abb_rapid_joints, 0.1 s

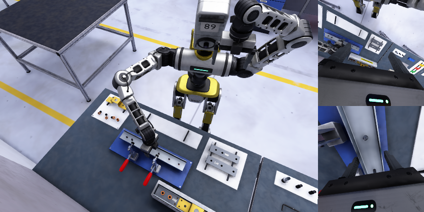R joints 101 33 -126 87 -77 61 152, 493 -195 51, 0 0 -100, -97 25 0, 74. L joints 163 24 -106 81 -25 115 -117, 260 103 553, 0 0 -100, 0 100 0, 110. Torso joints 452. Base. Camera 855 -2 1067, -54 -18 -82, -25 97 -5
T_ROB_R: MoveAbsJ [101.2,32.8,-126.0,86.6,-77.3,61.1,152.1], vmax, fine, tool0;
T_ROB_R: g_MoveTo 73.9;
T_ROB_L: MoveAbsJ [163.2,23.5,-106.1,80.6,-25.2,115.2,-117.2], vmax, fine, tool0;
T_ROB_L: g_MoveTo 110.0;
Set_torso [451.7];
Set_base [0.0,0.0,0.0];

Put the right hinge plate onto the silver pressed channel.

T_ROB_R: MoveAbsJ [103.1,33.5,-125.4,87.9,-76.6,62.8,152.3], vmax, fine, tool0;
Set_base [-0.1,0.0,0.0];
